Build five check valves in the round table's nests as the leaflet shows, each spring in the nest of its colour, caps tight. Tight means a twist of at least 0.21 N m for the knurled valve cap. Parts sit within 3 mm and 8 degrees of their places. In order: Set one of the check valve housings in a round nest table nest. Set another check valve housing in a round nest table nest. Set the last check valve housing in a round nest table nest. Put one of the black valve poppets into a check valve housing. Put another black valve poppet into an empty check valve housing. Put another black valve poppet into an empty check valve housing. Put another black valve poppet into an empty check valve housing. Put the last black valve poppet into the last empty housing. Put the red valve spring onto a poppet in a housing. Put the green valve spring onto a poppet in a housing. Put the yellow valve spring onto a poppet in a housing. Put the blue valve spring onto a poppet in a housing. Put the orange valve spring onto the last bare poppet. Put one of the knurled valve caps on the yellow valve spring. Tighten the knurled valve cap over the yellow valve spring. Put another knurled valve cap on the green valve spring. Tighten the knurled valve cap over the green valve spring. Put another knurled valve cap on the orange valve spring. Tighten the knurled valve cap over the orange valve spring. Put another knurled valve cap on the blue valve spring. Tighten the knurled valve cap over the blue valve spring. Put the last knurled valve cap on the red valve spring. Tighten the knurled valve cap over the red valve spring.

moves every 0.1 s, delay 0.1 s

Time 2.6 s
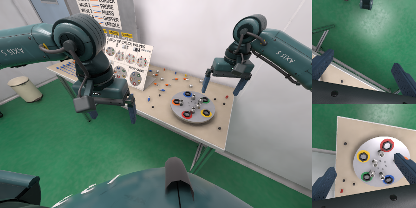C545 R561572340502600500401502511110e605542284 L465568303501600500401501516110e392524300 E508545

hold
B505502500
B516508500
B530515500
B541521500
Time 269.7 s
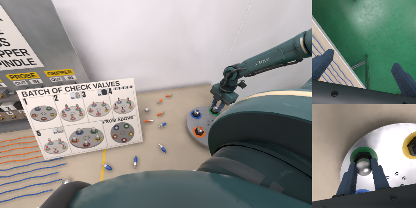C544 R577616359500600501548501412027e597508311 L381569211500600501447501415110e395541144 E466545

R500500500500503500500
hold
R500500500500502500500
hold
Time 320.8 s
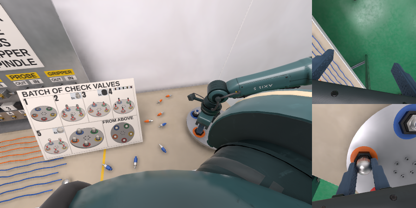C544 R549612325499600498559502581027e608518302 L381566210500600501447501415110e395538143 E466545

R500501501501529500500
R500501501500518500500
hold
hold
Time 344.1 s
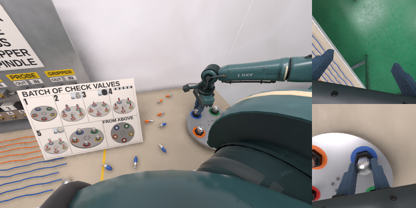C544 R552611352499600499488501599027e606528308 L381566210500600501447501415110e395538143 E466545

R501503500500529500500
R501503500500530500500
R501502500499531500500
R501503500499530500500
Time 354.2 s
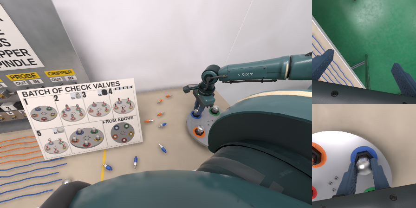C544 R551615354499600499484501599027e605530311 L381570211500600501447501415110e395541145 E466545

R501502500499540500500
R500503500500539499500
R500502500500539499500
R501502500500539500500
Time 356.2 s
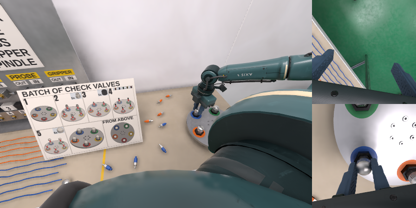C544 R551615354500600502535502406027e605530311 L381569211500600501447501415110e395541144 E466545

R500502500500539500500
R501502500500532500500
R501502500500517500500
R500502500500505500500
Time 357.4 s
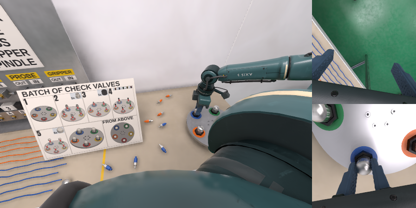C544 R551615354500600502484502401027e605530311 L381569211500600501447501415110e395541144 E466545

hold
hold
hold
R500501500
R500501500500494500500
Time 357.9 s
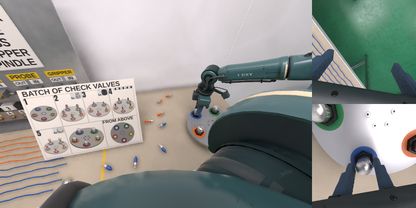C544 R551615354500600502484502401035e605530311 L381569211500600501447501415110e395541144 E466545

R500501500500473500500
R500500500500454500500
R500500500500447500500
R501500500500446500500
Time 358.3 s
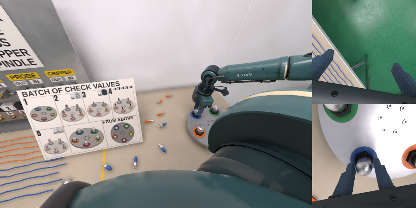C544 R551615354500600502520502402035e604530311 L381569211500600501447501415110e395541144 E466545

R500500500500445500500
R500500501500445500500
R500500500500446500500
R500500500501445500500
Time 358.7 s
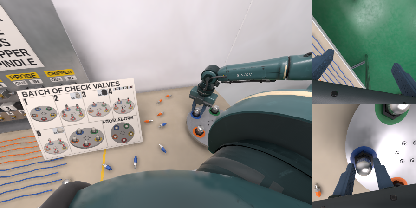C544 R551615354499600501585502447035e604530311 L381569211500600501447501415110e395541144 E466545

R500500500501445500500
R500500500500445500500
R500500500500446500500
R500500500500446500500
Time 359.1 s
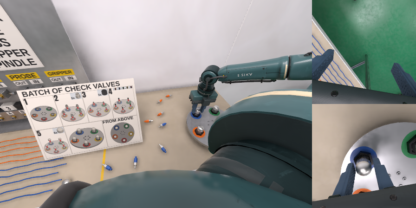C544 R551615354498600500596502526035e604530311 L381569211500600501447501415110e395541144 E466545

R500500500500446500500
R500500500500445500500
R500500500500446500500
R500500500500446500500
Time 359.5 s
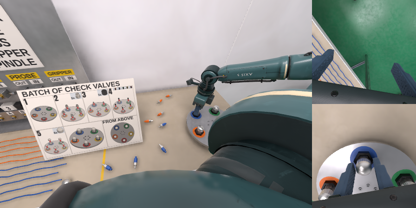C544 R551615354499600499547501588035e604530311 L381569211500600501447501415110e395541144 E466545

R500500500500446500500
R500500500500446500500
R500500500500446500500
R500500500500446500500
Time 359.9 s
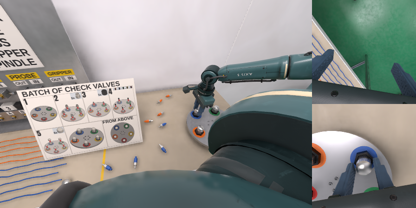C544 R551615354500600499468501595035e604529311 L381569211500600501447501415110e395541144 E466545

R500500500500446500500
R500500500500446500500
R500500500500445500500
R500500500500446500500
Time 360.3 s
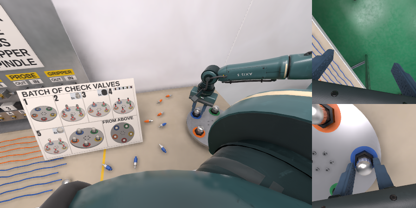C544 R551615354501600499409501542035e604529311 L381569211500600501447501415110e395541144 E466545

R500500500500446500500
R500500500500453500500
R500500500500473500500
R500500500500491500500
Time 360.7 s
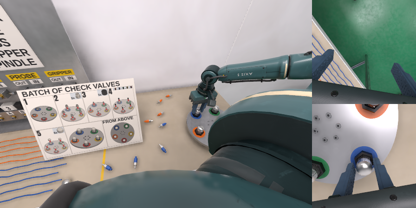C544 R551615354501600500406501466035e604529311 L381569211500600501447501415110e395541144 E466545

hold
hold
R500500500500501500488
hold
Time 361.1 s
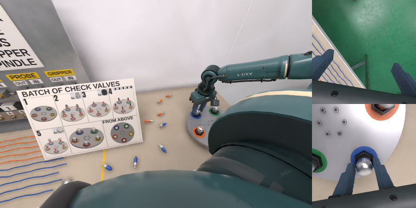C544 R551615354501600500409501459035e604529311 L381569211500600501447501415110e395541144 E466545

hold
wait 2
R501500500500500500495
hold
hold
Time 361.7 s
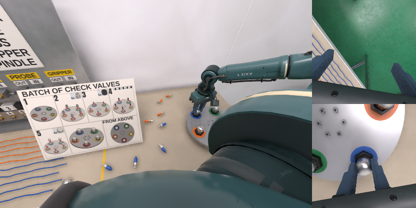C544 R551615354501600500409501459027e604529311 L381569211500600501447501415110e395541144 E466545

R500500500500505500500
R500501500500519500500
R500502500500533499500
R501503500500538500500
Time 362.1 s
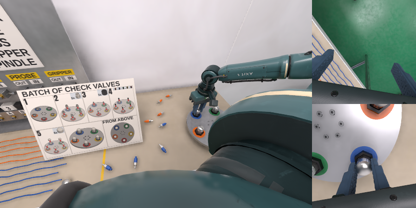C544 R551615354501600500404501471027e604529311 L381569211500600501447501415110e395541144 E466545

R501503500500539500500
R501503500500539500500
R501502500500540500500
R501502500500540500500
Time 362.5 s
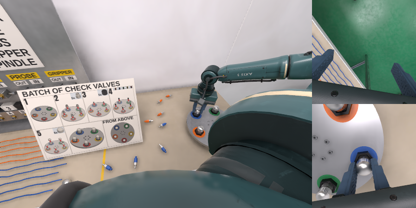C544 R552612352501600500404501528027e605526309 L381566210500600501447501415110e395538143 E466545

R501503500500540500500
R500502500500540500500
R501502500500539500500
R501502500500539500500
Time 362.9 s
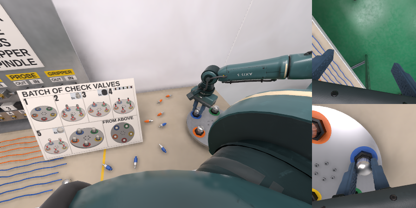C544 R551615354501600499436501577027e604529312 L381570211500600501447501415110e395541145 E466545

R501503500500539500500
R501502500500539500500
R501502500500540500500
R501502500500540500500
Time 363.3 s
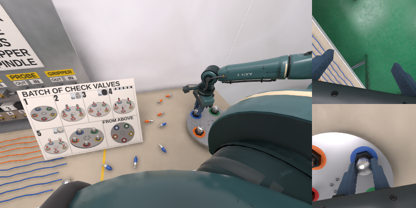C544 R551615354500600499489501599027e604529312 L381570211500600501447501415110e395541145 E466545

R501503500500539500500
R501502500500539500500
R501502500500539500500
R501502500500539500500
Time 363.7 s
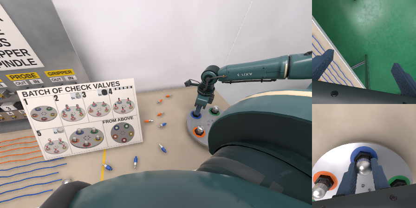C544 R551615354499600499546501589027e604529312 L381570211500600501447501415110e395541145 E466545

R501503500500539500500
R501502501500540500500
R501502501500540500500
R501502500500540500500
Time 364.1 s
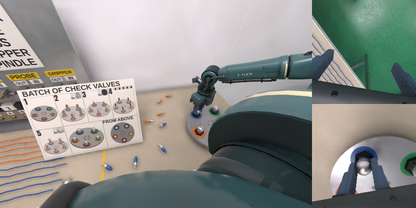C544 R551615354498600500584502555027e604529312 L381570211500600501447501415110e395541145 E466545

R501503500500539500500
R501502500500539500500
R501502501500540500500
R501502501500540500500
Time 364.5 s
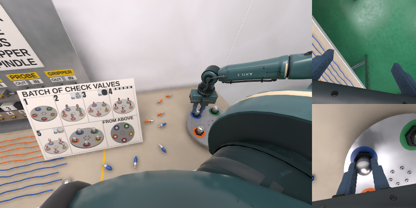C544 R551615354498600501600502492027e604529311 L381570211500600501447501415110e395541145 E466545

R501503501500539500500
R501502500500539500500
R501502500500539500500
R501502500499539500500
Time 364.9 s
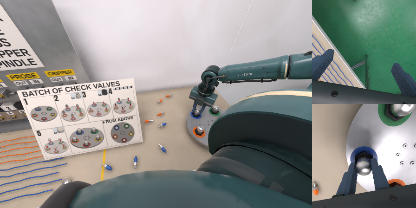C544 R552612352498600502578503437027e605525309 L381566210500600501447501415110e395538143 E466545

R501503501499539500500
R501502500500540499500
R501502500500540499500
R501502500500540500500
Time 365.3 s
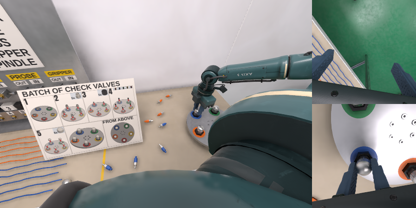C544 R552612352499600502530502405027e605526309 L381566210500600501447501415110e395538143 E466545

R501503500500534500500
R501503500500520500500
hold
hold
